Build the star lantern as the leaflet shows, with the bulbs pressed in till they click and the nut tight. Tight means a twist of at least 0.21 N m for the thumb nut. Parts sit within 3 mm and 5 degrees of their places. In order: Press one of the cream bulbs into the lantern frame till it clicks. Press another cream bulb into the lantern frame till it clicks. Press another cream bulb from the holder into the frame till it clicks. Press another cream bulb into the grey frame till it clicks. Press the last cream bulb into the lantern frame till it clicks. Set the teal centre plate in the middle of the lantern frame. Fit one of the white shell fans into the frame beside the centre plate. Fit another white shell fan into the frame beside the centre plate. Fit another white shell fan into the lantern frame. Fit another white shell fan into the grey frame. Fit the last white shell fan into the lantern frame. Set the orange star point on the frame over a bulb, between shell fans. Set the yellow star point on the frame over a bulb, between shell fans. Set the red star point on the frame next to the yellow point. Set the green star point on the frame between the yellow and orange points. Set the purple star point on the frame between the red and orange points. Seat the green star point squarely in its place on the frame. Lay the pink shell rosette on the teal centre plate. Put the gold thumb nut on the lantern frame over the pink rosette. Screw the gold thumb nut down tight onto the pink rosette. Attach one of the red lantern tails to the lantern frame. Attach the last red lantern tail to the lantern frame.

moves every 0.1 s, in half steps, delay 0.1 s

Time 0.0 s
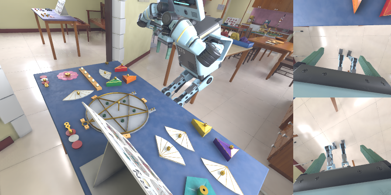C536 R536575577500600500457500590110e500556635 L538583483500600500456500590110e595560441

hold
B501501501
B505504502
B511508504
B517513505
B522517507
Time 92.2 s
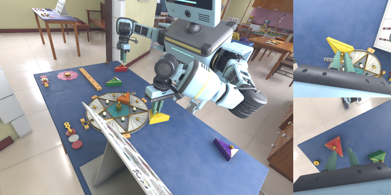C536 R473607498500600499549500413033e473562573 L523607367501600500410501456012e598569350

R493522527 L426500501500580502500
R497514510 L424502501500580502500
R498506502 L422500500500580500500
L421500502500572500500
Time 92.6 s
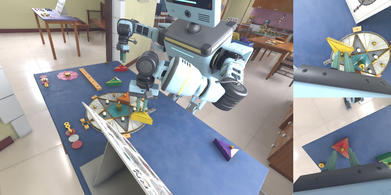C536 R471611504500600500549500413033e479563580 L507607367500600500401500516012e584567356

L427504503500560502500
L443512503500546502500
L462520500498532502500
L480520500498520502500
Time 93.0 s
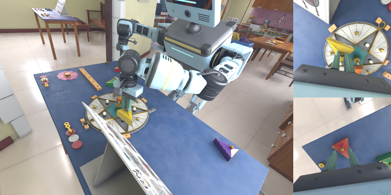C536 R471611504500600500549500413033e479563580 L492608368501600501416500555012e569565366

L494514499500510500500
L500506500
hold
hold
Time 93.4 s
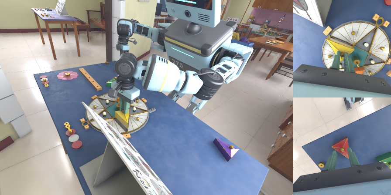C536 R471611504500600500549500413033e479563580 L491611368500600500420500561012e567566368

hold
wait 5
R500510498 L498508502
R498522496500502500500 L496516504500502500500
R498528496 L495516506
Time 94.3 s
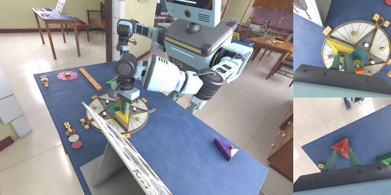C536 R471613503500600500548500413033e478563580 L491612368500600500420500561012e567566368

R498526498 L496512504500502500500
R500520498 L498510504
R500512500 L500510502
L502508500
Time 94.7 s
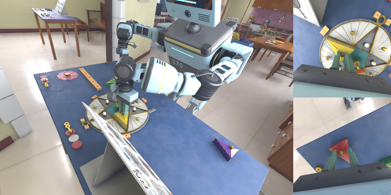C536 R471618503500600500548500412033e478564580 L490615369500600500421500562012e566568369

L502506500
L500508500
L500508500
hold
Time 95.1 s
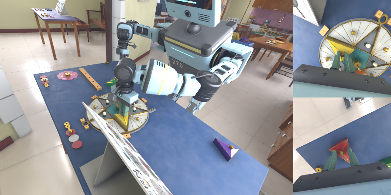C536 R471618503500600500548500412033e478564580 L490616369500600500421500562012e567568369

hold
R500500500500500500466 L500502500500500500521
hold
L500502500
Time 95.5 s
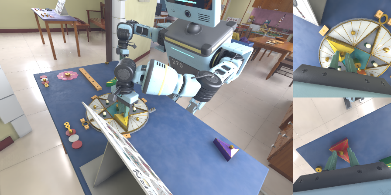C536 R471618503500600500548500412025e478564580 L490617369500600500421500562027e567569368

hold
hold
hold
R500494498 L500490500
R500480498 L500472500
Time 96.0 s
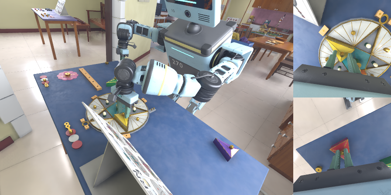C536 R471618503500600500548500412012e478564580 L490617369500600500421500562033e567569368

R500460498 L512450501
R500442500 L532434503500498500500
R500436500 L560438502500496500500
R502440498 L590458501500492500500
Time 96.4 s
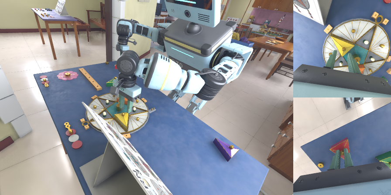C536 R471610503500600500548500412012e478563579 L493607369500600500421500561033e569564366

R502454498 L609478499500490500500e596482439
R500470500 L614494501502488498500e604484446
R500484502 L618500504502486498500
L620502506502486498500
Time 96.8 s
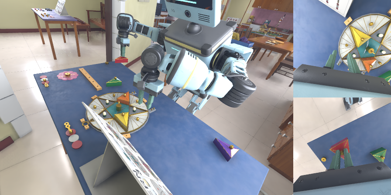C536 R471599503500600500548500412012e477561578 L515601369499600499417500555033e590561354

L618500504502486498500
L616500501500486498500
L614500503500486498500
L614500505502486498500
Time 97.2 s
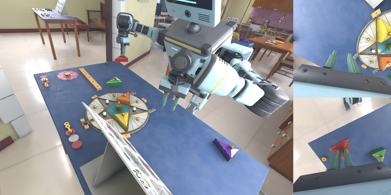C536 R471599503500600500548500412012e477561578 L541601370499600499411500546033e613563347

L608500503502488498500
L598500502502490498500e604492510
L580506502500494498500
L552514503500496498500
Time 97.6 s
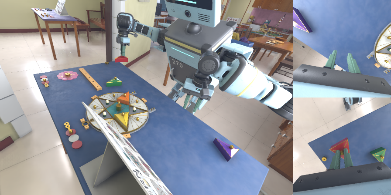C536 R471599503500600500548500412012e477561578 L565600370500600500407500538033e637562348

R498500500 L526516501
L510512499
L502508500500500500500
hold
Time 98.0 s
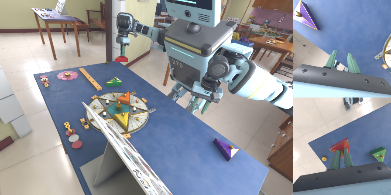C536 R471599503500600500548500412012e477561578 L572603371500600500407500536033e645563349

hold
hold
B504502500
B516506500
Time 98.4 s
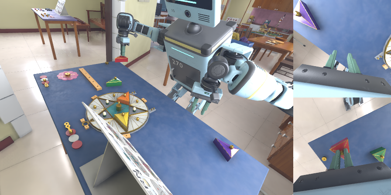C536 R471599503500600500548500412012e477561578 L572604371500600500407500536033e645563349

B530511500
B538515500
B538515500
B528511500
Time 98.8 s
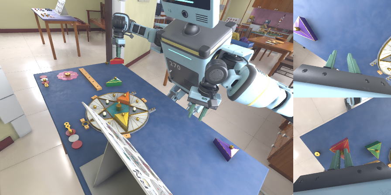C536 R464599490500600500548500412012e471561568 L565604358500600500407500536033e639563339

B512505500
hold
hold
hold
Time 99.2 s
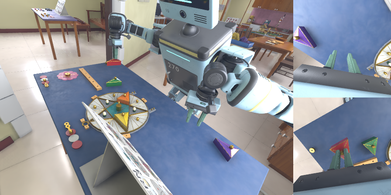C536 R461599485500600500548500412012e467561560 L563604353500600500407500536033e635563332

hold
hold
hold
hold
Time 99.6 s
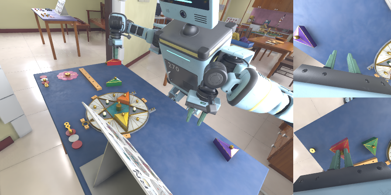C536 R461599485500600500548500412012e467561561 L563604353500600500407500536033e636563332

hold
R499490488
R501480470
R504482440
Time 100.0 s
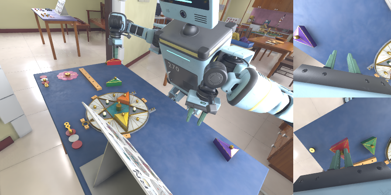C536 R461597484500600500548500412012e466561560 L563604353500600500407500536033e636563332

R506492414500502500500
R506498396
R505500390500502500500
R505502388500504500500e467486388
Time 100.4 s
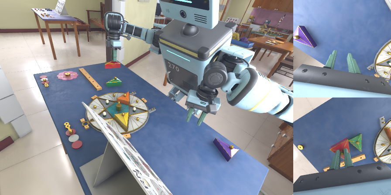C536 R462595464500600500547500412012e456559541 L563604353500600500407500536033e636563332

R507502388e477486389
R507500386498502502500
R507502384498504502500
R507502384
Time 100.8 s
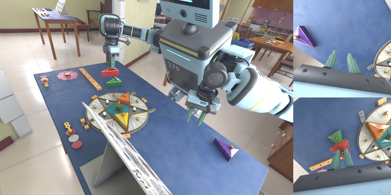C536 R464596439500600501545501411012e451557516 L563604353500600500407500536033e636563332

R509502386498502500500
R507500386498504500500
R503498386
R503498386498504502500
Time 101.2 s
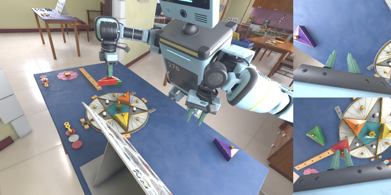C536 R466596413501600501542500409012e453557491 L563604353500600500407500536033e636563332

R503500386
R503510390500502502500
R500522396500502502500
R500538414498502500500
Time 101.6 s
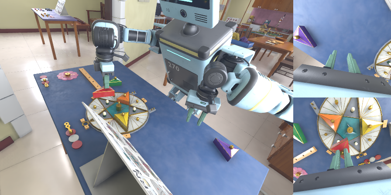C536 R467598388500600501541501409012e463555467 L563604353500600500407500536033e636563332

R500550438
R500550462498502502500
R500542478
R499528490
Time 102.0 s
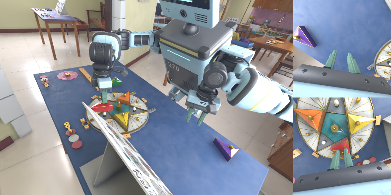C536 R468608376500600500539500408012e473559453 L563604353500600500407500536033e636563332

R498518496
hold
hold
hold
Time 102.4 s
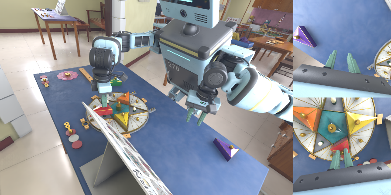C536 R467611375500600500539500408012e474561452 L563604353500600500407500536033e636563332

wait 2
R500508496
R503516492
R503516492
R501512494500502500500
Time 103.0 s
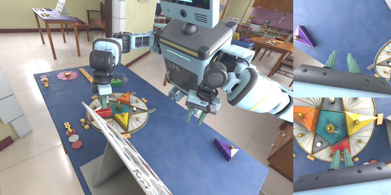C536 R468613374500600500539500408012e475562451 L563604353500600500407500536033e636563332

R500510498
R502508500
R500508500
R500508500
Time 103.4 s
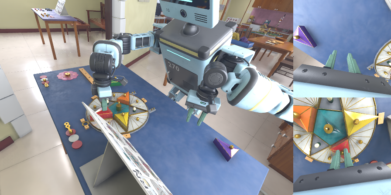C536 R468615373500600500538500408012e476563450 L563604353500600500407500536033e636563332

R500508500
R500506500
R500504500
hold
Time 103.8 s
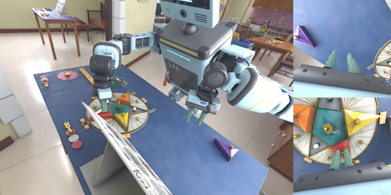C536 R468617373500600500538500408012e476564450 L563604353500600500407500536033e636563332

hold
R500500500500500500521
hold
hold
hold
